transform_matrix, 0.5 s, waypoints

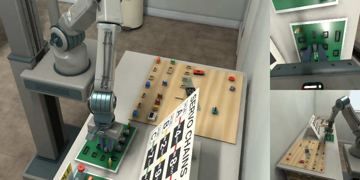R 349 -357 887, 0 0 -100, -100 7 0, 19. Base. Camera 653 -1046 1835, -21 71 -67, 96 28 0
matrix: -0.065 -0.998 0.001 0.349 -0.998 0.065 -0.001 -0.357 0.000 -0.001 -1.000 0.887; gripper: 0.019
base: 0.000 0.000 0.000

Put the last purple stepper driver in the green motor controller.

matrix: -0.066 -0.998 0.004 0.349 -0.998 0.066 -0.002 -0.357 0.002 -0.004 -1.000 0.889; gripper: 0.018
